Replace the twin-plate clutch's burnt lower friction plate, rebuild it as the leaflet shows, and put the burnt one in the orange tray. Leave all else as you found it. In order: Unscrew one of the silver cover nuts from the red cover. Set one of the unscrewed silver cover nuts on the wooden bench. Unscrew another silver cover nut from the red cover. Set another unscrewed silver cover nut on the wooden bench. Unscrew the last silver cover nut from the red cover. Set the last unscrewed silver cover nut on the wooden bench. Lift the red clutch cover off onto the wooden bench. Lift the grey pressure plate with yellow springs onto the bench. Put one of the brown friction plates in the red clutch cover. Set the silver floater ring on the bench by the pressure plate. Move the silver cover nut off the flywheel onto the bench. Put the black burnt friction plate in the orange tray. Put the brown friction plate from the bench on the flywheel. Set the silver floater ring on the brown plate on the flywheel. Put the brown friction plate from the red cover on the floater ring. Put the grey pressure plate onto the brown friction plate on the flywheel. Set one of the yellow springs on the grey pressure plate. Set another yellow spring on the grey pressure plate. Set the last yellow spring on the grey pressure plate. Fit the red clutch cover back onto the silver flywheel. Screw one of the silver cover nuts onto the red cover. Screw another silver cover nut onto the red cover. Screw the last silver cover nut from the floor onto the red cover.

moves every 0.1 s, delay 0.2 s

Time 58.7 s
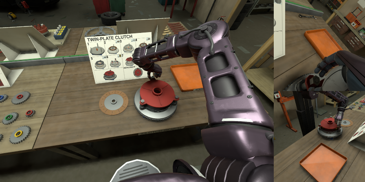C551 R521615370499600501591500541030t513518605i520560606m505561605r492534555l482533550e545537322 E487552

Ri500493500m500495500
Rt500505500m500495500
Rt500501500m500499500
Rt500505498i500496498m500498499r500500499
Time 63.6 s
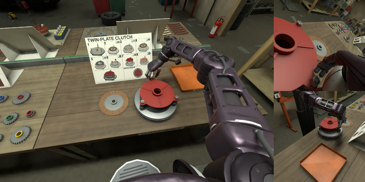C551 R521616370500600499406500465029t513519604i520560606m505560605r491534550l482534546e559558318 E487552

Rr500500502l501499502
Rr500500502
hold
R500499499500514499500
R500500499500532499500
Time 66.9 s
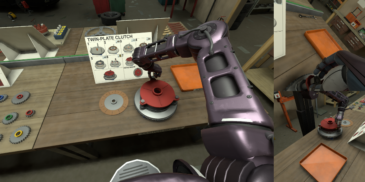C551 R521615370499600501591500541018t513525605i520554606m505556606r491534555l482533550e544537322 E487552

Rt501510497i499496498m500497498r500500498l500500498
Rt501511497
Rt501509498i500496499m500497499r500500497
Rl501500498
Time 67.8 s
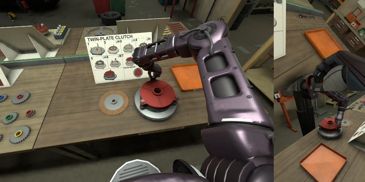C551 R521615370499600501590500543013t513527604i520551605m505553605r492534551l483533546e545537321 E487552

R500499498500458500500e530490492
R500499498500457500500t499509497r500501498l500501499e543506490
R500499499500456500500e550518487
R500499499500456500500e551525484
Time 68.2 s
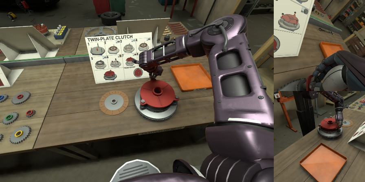C551 R521616370499600500563501578011t515528604i520550605m505552604r492534549l482533544e552533320 E487552

R500498499501456500500t497508497r500501499l500501499e544519483
R500498500501457501500e536513483
R500498500500456501500i499499500r500501499e529508484
R500498499500457500500r500501499e521507487
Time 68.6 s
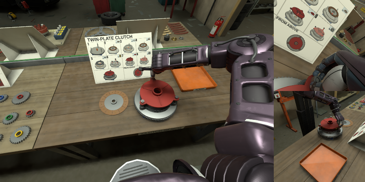C551 R521616370500600499506501600011t514528604i520550605m505552604r492535548l482535543e570542314 E487552

R501499499501460500500t497508498e514504491
R500499500500463501500t497507498i500498499e507501495
R500499500500465501500e502501499
R500498501501467501500i500497499e501508500
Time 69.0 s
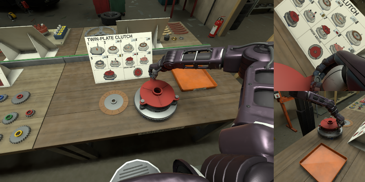C551 R521615369500600499450501587011t514529604i519551605m505553605r492536547l482535543e578544309 E487552

R500498501501466500500e500516501
R499498501500463500500
R499498501500459501500
R499499501500457502500
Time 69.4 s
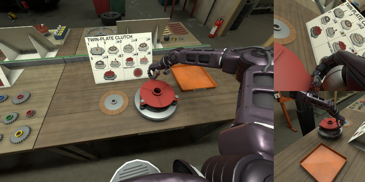C551 R521615369501600499415502553011t513529604i520551605m505553605r492536547l482535543e579547309 E487552

R499499501500456501500
R498498500500456500500e461510519
R497498500500459501500e455506519
R497498500500474501500
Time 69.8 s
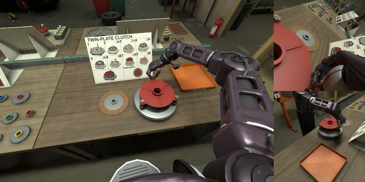C551 R521615370501600499401501488011t513529604i520551605m505553605r492536547l482535543e567556316 E487552

hold
R498499499500497500500
hold
hold
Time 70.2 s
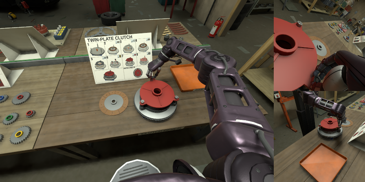C551 R521616370500600499406500466011t513528604i520551605m505553605r492536547l482535543e559558318 E487552

Rt496507498i499499500m500496499
Rt498503499i500499500m500498499
Rt501500500i500499500m500500499
Rt500498500i500502500m500502500
Rt500496500i500505500m500505500
R498499499t499492500i500508500m500507501r500500501l500500501
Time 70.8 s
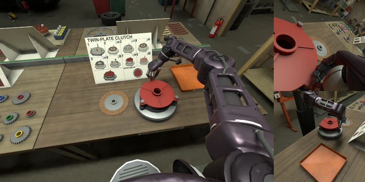C551 R521616370500600499406500465013t514527604i520551605m505553604r492536547l482535543e558558319 E487552

Rt499492500i500507500m500505501r500498505l500498504
Rt499495500r500499504l500499504
hold
Rr500500502l500500501
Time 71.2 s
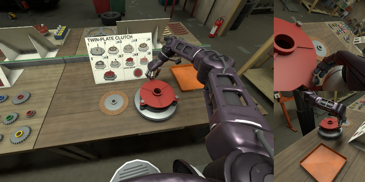C551 R521616370500600499406500465028t513519605i520559605m505560605r492534550l482534545e558558319 E487552

Rl500500501
Rl500500501
Rr500499503l501499503
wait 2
R499499499501519499500
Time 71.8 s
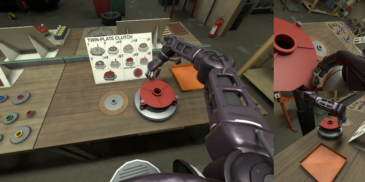C551 R521616370500600499406500465029t513518604i520560605m505560606r492533554l482533549e558558319 E487552

R499499499501538499500
R501499498500548500500e547488479
R501499498500548501500e537484481
R499499498501545501500e527480485
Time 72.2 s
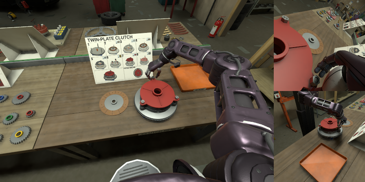C551 R521615370501600499400502506029t513518604i520560605m505560606r492533555l482532550e571555313 E487552

R498498499501543501500
R498499499500539501500
R498500498500535501500
R498499498500532500500e500489499
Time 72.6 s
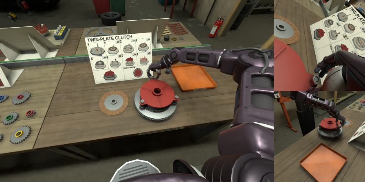C551 R521616370500600499422501563029t513518604i520560605m505560606r492533555l482532550e578546309 E487552

R498499498500535500500e503505498
R500500499500541500500
R500499500501546500500
R499499501501548500500
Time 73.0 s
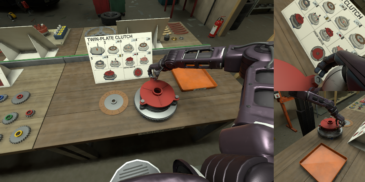C551 R521615369500600498454501589029t513518604i520560605m505560606r492533555l482532550e578543309 E487552

R498500501501548500500e476504515
R499500500500548500500e469497517
R499500499500549499500e460490519
R499501498500549499500e453482518
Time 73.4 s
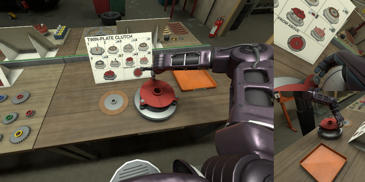C551 R521616370498600500519501598029t513518604i520560605m505560606r492533555l482532550e573547313 E487552

R499500499500548499500e448479516
R500499499500548499500e448482512
R500498499500539499500e458488507
R499498499500521499500e477495503
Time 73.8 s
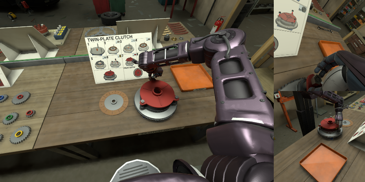C551 R521617370499600501582501557029t513518604i520560605m505560606r492533555l482532550e550539321 E487552

hold
hold
hold
Rt500505500i500495500m500494500
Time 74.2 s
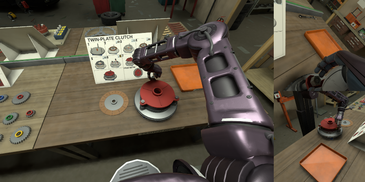C551 R522616370500600501591500541029t513518604i520560605m505560606r492533555l482532550e545538322 E487552

hold
Rt500505500i500495500m500494500
Rt500505500i500495500m500496500
Ri500496500
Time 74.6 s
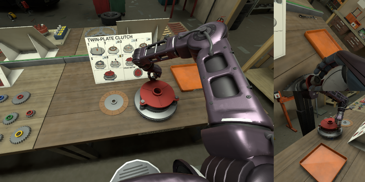C551 R521616370500600501591500541020t513523604i520555605m505554606r492533555l482532550e545538322 E487552

Rt500500499i499500500
Rt500504498i499499499m500498498r500501499l500500499
Rt500505498m500497498r500500498l500500498
Rt500504500i500499500m500498499r500500497
Rt500503500l500500498
hold
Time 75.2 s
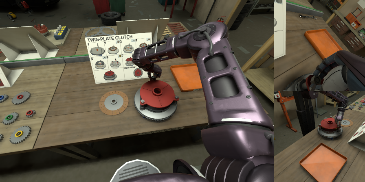C551 R521616370500600501591500541014t513525604i519552605m505551605r492534554l482533549e545538322 E487552

Rt500504499r500501499l500501499
Rt500505499i500498500m500497500l500501499
Rr499501499
R499499499500491500500m500497499r499501499l500501499e503494498
R499499499500475500500t500506498i500498499r500501498e513488496
R500499499500462500500t500507498m500496498l500500499e524487493
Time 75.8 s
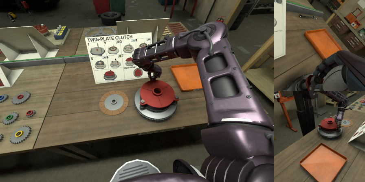C551 R521616370500600501591500542013t513525604i520551605m505551606r492535551l482534546e545537321 E487552

R500499498500457500500i500498499m500496499e536496492
R499499498500457500500t500508498r500500499l500500499e546511489
R499498499500457501500t499509498i499497499l500501499e551522486
R499498499500457501500i499496499m500495498r499501498l500501498e548524483
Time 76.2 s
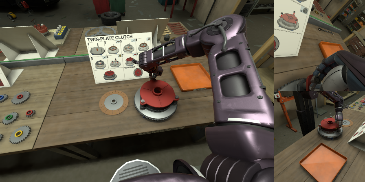C551 R521616370500600500557500582013t514526604i520551605m505550605r492535549l482534545e558536318 E487552

R500498499500457500500e539516483
R500498499501456500500e533512483
R500497499501457500500e526507485
R500498499500458501500e519505488
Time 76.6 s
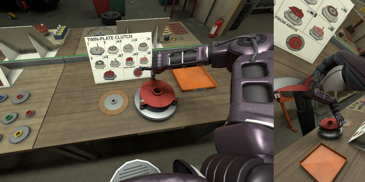C551 R521615369499600499507501600012t514526604i520551605m505550606r491536548l481535543e571541313 E487552

R500498499500462501500e511503493
R500497499500465501500t498507498m500495498e506501496
R500497499500466500500t498506498i500497499e502503499
R499497499500467500500m500495498e500511500
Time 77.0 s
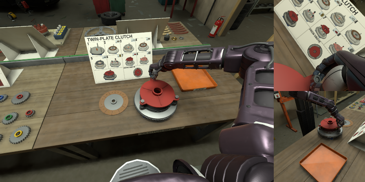C551 R521616369500600499446501584012t514527604i520552605m505551606r491536547l481535543e579544308 E487552

R499498499500466501500t498505498r500500501l501500501e499520502
R499498499500461501500
R499497499500458501500t500508498i499496499m500494497
R499498498500456500500
